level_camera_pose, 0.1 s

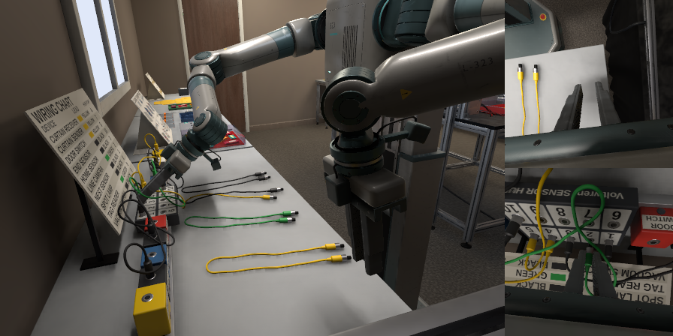R -313 350 743, -75 65 -10, 13 0 -99, 13. L 164 320 400, 16 99 5, 26 0 -96, 24. Base. Camera 447, -2 36 93, 100 6 0
R422588436425565490513500401013 L541580350516599505526500404024 B500500500

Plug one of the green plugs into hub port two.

R422588436425565490513501401000
